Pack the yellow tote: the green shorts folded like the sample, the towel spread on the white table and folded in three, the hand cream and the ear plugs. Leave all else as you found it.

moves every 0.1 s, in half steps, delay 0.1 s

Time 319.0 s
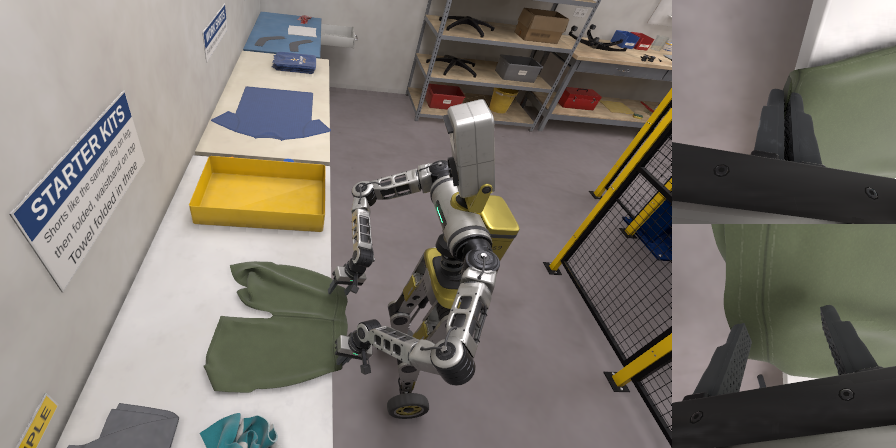C543 R533784462470595500407471479060e552722534 L535795397470595500405470499003e591700354

R501452503
R500454504497500501500
R501456514496500500500
R504456524496500500500
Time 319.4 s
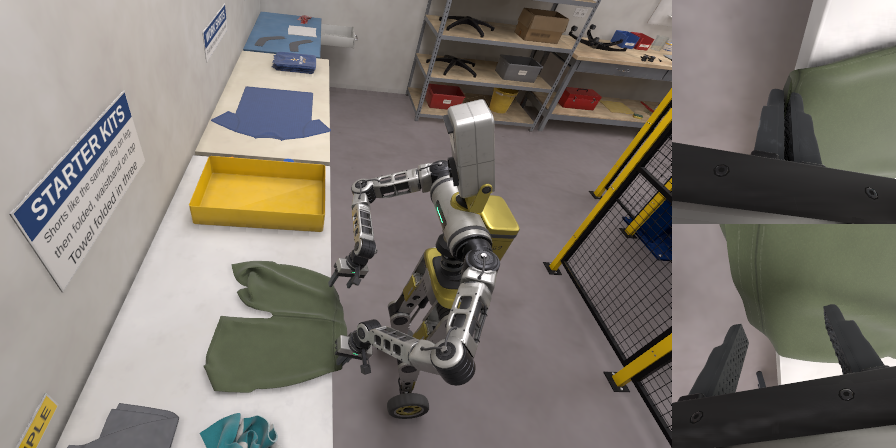C543 R533774463470595498407470479065e551719537 L535795397470595500405470499003e591700354

R507458539496500500500
R509460550496500500504
R511460558496500500500
R514462565496500500500
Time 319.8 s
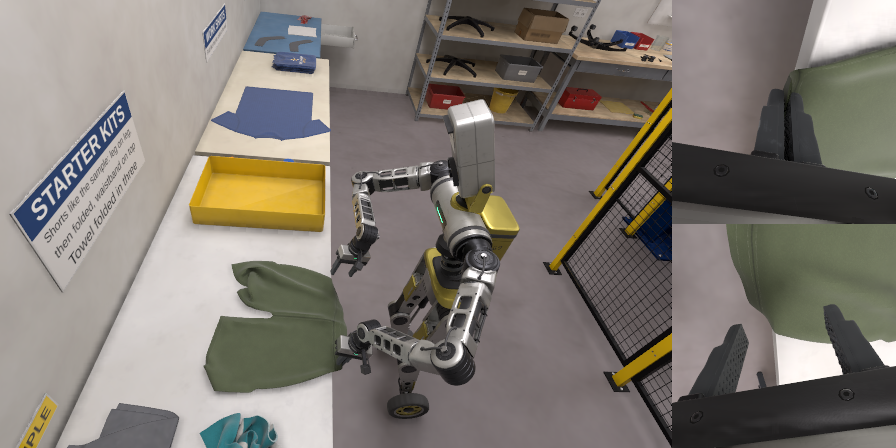C543 R534765472470595495407470480069e552716549 L535795397470595500405470499003e591700354

R513464567494500499500
R515464568494500499500e524476576
R514464562495502501500e525474570
R513464555493504503504
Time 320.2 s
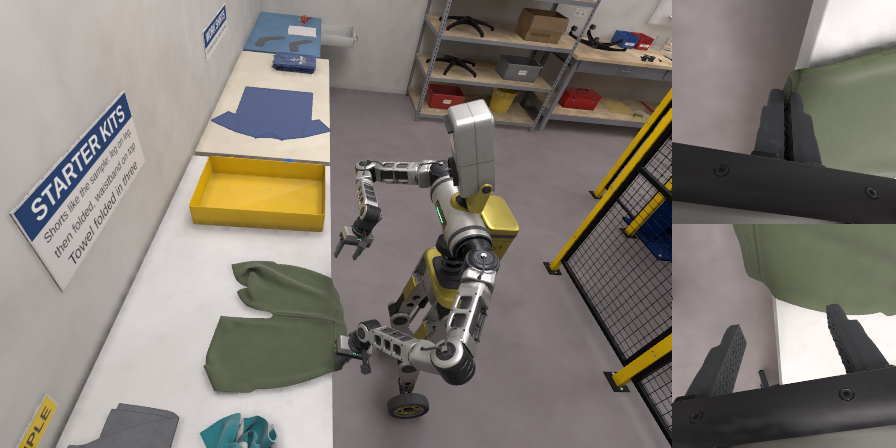C543 R537756486470595490407469482069e557711565 L535795397470595500405470499003e591700354

R514466551492504502500
R514466551491506504497
R513468548491506504500
R514470546491506504500
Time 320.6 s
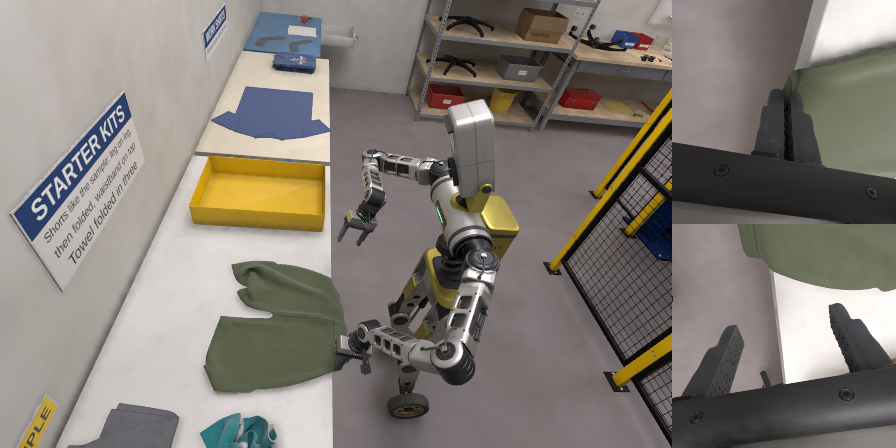C543 R540749498467593485407465487070e565708578 L535795397470595500405470499003e591700354

R512472545491506504500
R512474542491506504500
R511476540491506504500
R512478538491504504500
